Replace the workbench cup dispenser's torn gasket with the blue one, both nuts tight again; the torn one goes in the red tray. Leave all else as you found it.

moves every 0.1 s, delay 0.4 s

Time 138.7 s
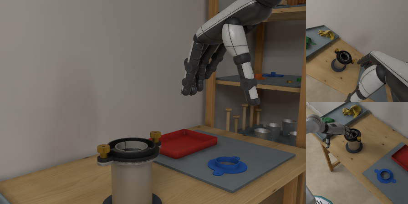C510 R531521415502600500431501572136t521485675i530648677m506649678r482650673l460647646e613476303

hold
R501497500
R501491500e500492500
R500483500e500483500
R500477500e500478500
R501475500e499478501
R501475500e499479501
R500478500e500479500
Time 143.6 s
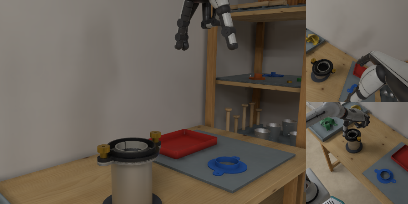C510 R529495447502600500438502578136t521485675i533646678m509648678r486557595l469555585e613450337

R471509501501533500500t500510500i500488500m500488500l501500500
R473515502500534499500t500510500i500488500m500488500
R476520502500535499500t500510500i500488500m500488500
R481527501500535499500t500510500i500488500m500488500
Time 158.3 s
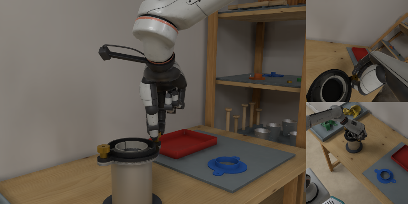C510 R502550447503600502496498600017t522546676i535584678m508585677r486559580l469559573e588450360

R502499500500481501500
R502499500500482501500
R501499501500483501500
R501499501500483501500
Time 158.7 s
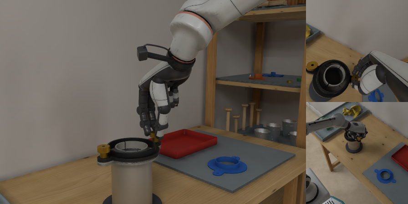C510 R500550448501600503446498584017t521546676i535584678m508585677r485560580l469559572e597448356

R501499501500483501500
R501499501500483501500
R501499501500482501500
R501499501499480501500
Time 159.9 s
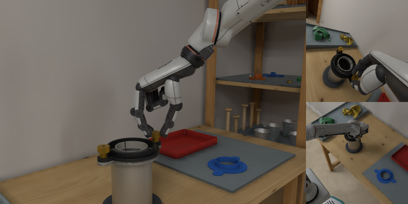C510 R497550446498600503400498509017t521546676i535584678m508586677r485560580l469559572e593450365

R500500500498455499500
R499500500498463499500
R499499499498475499500t501514496i498493498m501494498
R500499499499488499500t500502500i500499500m500499500
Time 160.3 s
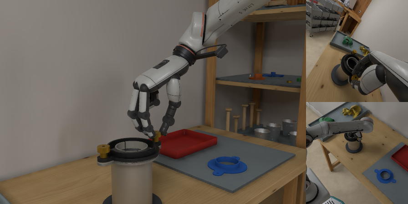C510 R496550443497600501414498449017t521546676i535583678m508585677r485560580l469559572e584455381

R500498498499500499500t500499500i500501500m500501500
R500495498499513499500t500499500i500501500m499502500
R501493499500527500500t500499500i500502500m500503500
R502493499500540500500t500499500i500503500m500503500
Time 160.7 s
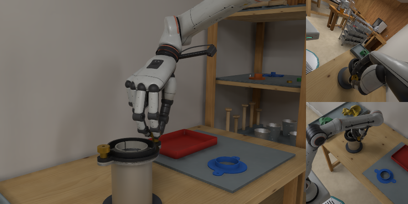C510 R497550441497600499453497412017t521546676i535584678m508586677r485560580l469559572e573464394

R502495499500547501500t500495500i500508500m500505500r500499502l501498503
R502497499501548501500t500496500i499507500m501505500r500499505l501497504
R502498499502546501500t501498500i499505500r500499505l501497508
R501498499502541501500r500498509l500499505
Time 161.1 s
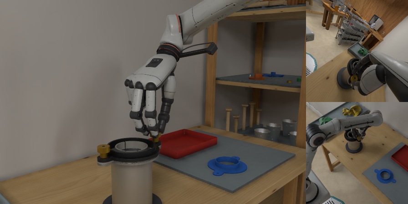C510 R496549441498600499438498422023t521543677i535585678m508588677r485560580l469559572e576461391

R501498498502537501500r500499507
R501498499503532501500r500499506l501500502
R501498499503528501500l501500502
R501498499502524500500r500500502l501500502
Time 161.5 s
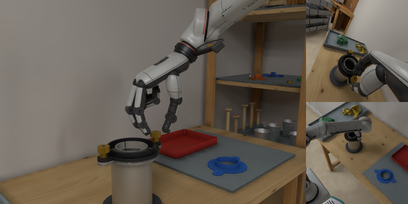C510 R496548445499600499402498480033t521539677i534593678m508593677r486559584l469556577e588452373

R501499499502521500500l500500503
R501499500502520500500
R501499499501518500500l501499502
R500498499501518500500
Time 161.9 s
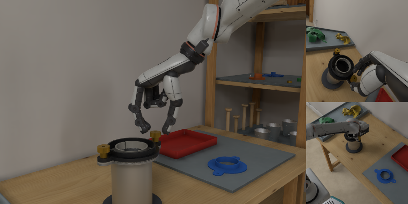C510 R497548447498600501404498529034t521539677i534594678m509594677r486557593l469556582e595449361

R500499499501517500500l501500500
R500499500501517499500
R501499500501518499500
R500499500501519499500
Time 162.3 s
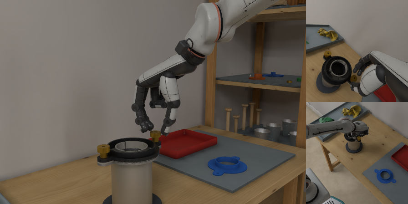C510 R499548447499600501417498556034t521539677i534594678m509594677r486557594l469556585e599448356

R501499499501521500500
R500499500501524499500
R500499500501529499500
R500499501501537499500
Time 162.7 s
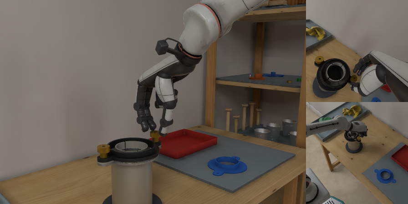C510 R500548447499600502435498576034t521539677i534594678m509594677r486557594l470556584e599448355

R500499501501543499500
R499500500500545499500
R500501500500545498500
R500502500500548498500
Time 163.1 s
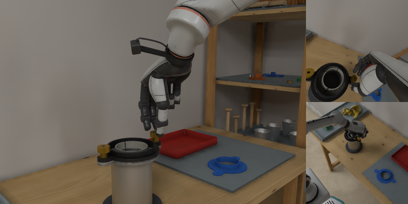C510 R501548447500600502467498594034t521539677i534594678m509594677r486557594l470556584e596449356

R499503500499550498500
R500505501499550498500
R500506501499550499500t500501500i500499500
R501505500499544499500t500505500i500495500m500496500
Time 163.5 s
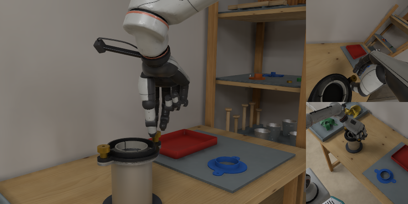C510 R504547446501600502532498595034t521539677i534594678m509594677r486557594l470556584e581452363

R501504500498534499500
R502502500499521500500t500505500i500495500m500496500
R502502500t500504500i500495500m500496500
R503501500499501500500t500499500i500495500m500496501
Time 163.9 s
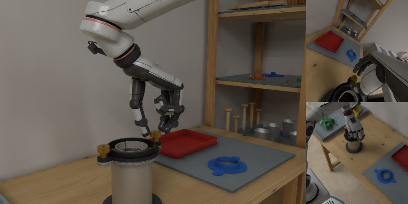C510 R505549443502600501588498548033t521539677i534594678m509594677r486557594l470556584e560462375

Rt500499500i499499500m500496501
Rm500495500
Rm500494500
Rt501508498i500495499m500497498
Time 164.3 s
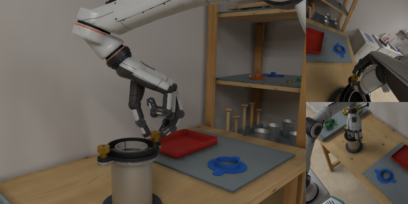C510 R504550441502600500599498516022t521544677i534588678m509589677r486557594l470556584e553469381

R501499500500492500500t501515496i499491498m500495497r500500496l500500496
R501498500500481500500t501513497l501500496
R502498500500468500500t501514496i499492497m500496498r500500496l501501496
R502497500501458500500t501516496i499491497m500495498r500500496l501501496
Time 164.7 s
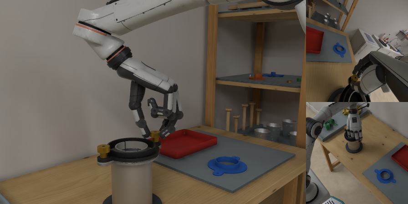C510 R505550441503600499599498516021t521543677i533587678m509583679r486557594l470556585e553469382

R502498500501453501500t502519494i498490497m500493497r500501496
R502497500501451501500t502520493m500492496r500501496l500500497
R502498500501451501500t502522493i498489497m499491496r500501496l500501497
R502498500501453501500i498489496r500501496l500501497
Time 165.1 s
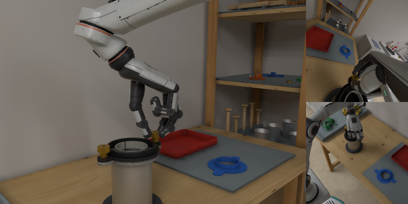C510 R505550442503600499591497542014t522547676i534583678m509581677r486557589l471556580e557464377

R502497500501454501500t503522493i498489496m500490496r500501496l500501497
R502498500500454501500m500491496r500501497
R501498500500456502500r499502498l499501499
R501498500500462502500
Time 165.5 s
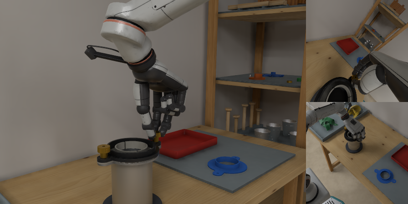C510 R504550446503600501541498591010t521550675i534581678m509581677r486558584l471557576e575453366

R501498500501469502500
R500498500501475502500
R500498500500479502500
R500499500500482501500
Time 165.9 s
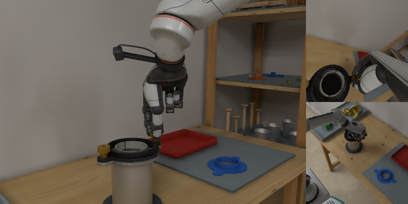C510 R502550448502600502474499597012t521549676i535582678m508581677r486560580l470558573e593449358

R500499500500483501500
R499499499500484501500
R499499499499484501500
R499499499499483501500
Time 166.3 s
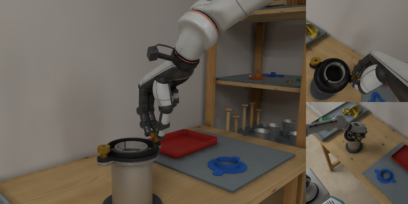C510 R500550448500600503438498578014t521548676i535584678m508582677r485560580l469559573e598448355

R499499499499482501500
R499499499499482501500
R499499499499480501500
R499499499499476501500
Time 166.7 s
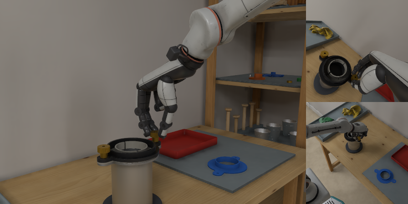C510 R499550448500600503420498560015t520547676i535584679m508582678r485560580l469559573e598448356

R499499499499473501500t504526491i496485495r500501499l500501499
R499499498499470500500
R499499498498466500500
R499499498498460500500
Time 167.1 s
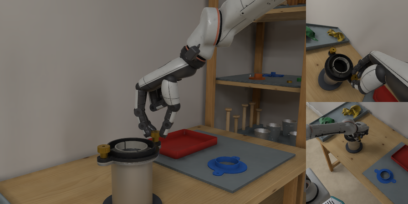C510 R498550447499600503407498536016t520546677i535584679m508582678r485560580l469559573e596449359

R500499498498455500500
R500499498498452500500
R500500497497451499500
R500500497497458498500
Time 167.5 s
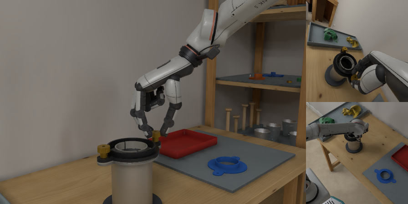C510 R496550446498600503400498491016t521546677i535584679m508582678r485561579l469560572e590451369

R500500497497467498500t503524492i496486495m500490496
R501499497498481498500t501511497i498494498m500496498
R501499497498493498500t499500500i501500500m500501500
R501497497498506498500t500499500i500501500
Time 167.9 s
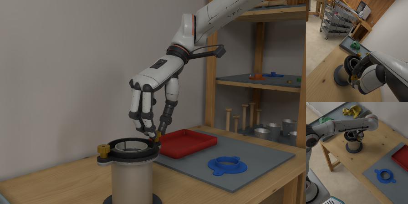C510 R496550442496600501429498429016t521546677i535584679m508582678r485561579l469560572e579459387

R502494498499519499500t500499500i500502500m500502500
R503493498499533499500i500503500m500503500
R503493498500544500500t501498499i500504500m500504500
R502495499500549500500t501494499i499509499m501509500r500498506l501498505
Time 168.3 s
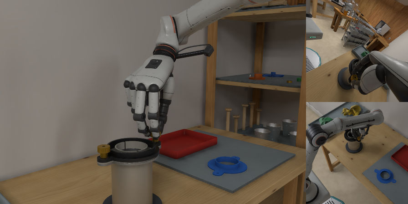C510 R496550441496600499456498410018t521544677i535584679m508582678r485561579l469560572e572465394

R502496498500549501500i499507499m501508500r500498505l500498504
R502498498501545501500t500498500r500497509l501497508
R502499498502540501500t500501500i499500500r500499506l500500505
R502499498502535501500r500500505l500501504
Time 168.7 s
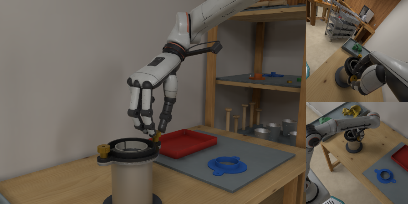C510 R495548443498600499422498438024t521542677i535588679m508586678r485561579l469560572e580458385

R502499498501530501500r500500503l500500502
R501499498501527500500r500500503
R501499499501524499500l501499502
R501499499501522500500r500499502
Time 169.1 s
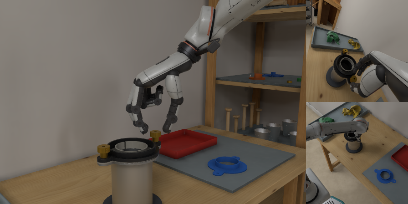C510 R496547446498600500400498499035t521538676i534595678m509594678r486558588l469557580e591450368

R501499498501520500500
R501499498501519500500l501499501
R500499499501518500500
R500499499501517499500
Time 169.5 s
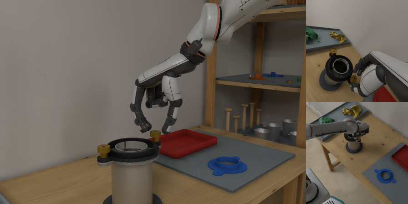C510 R498548447499600501408498540035t521538676i533594678m509594678r486558592l469557583e597449359

R500499499500518499500
R501499499500519499500
R501500500501520499500
R500499500501523499500
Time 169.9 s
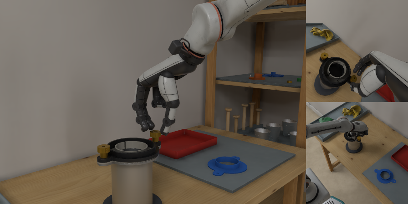C510 R499547448498600502423497564035t521538676i533594678m509594678r486557594l470556584e599448355

R500499501500527499500
R500499501501533499500
R500500501501541499500
R500499501501546499500
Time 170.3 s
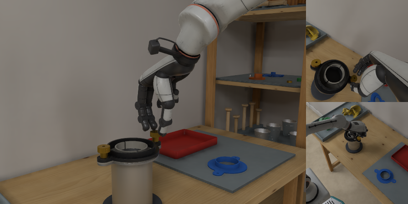C510 R500547447500600502444498583035t521538676i533594678m509594678r486557594l470555584e599448355

R500499501501547499500
R500500501500548498500
R500502500500549498500
R500505501500550498500
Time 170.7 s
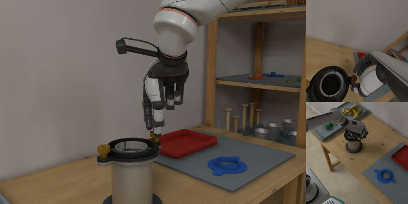C510 R502547447500600502489498599035t521538676i533594678m509594678r486557594l470555584e592449358

R501506501500551499500
R502507501499549499500t500503500i500497500m500496500
R502505501499540499500t500504500i500495500m500495500
R501503501499528499500t500504500m500495500
